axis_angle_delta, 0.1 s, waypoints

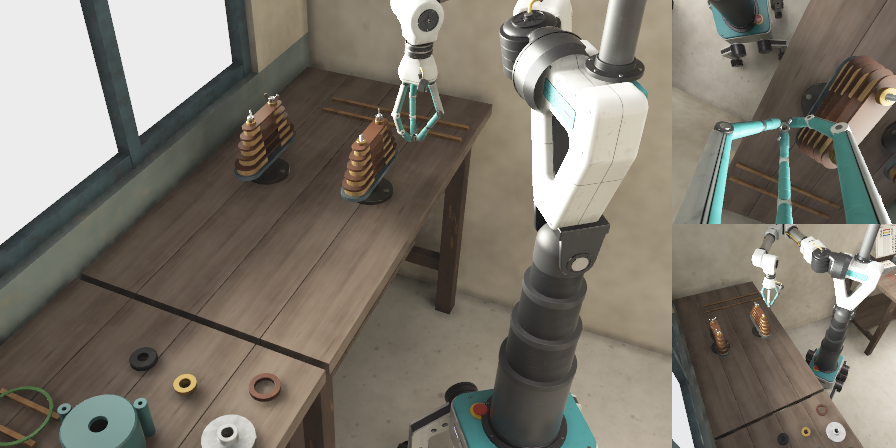R 172 -438 152, 0 0 -100, 79 -61 0, 13, tips 0 -13 199, 12 7 200, -11 7 199. Base. Camera 577 948 1051, -12 -77 -63, -98 17 -3

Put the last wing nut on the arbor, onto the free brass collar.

position: 9.0 1.4 6.0; rotation: 0.19 0.97 -0.13 0.4; gripper: 0.0; thumb: 0.0 0.7 -0.2; index: -0.6 -0.6 -0.3; middle: 0.5 -0.4 -0.2
base: 0.0 0.0 0.0
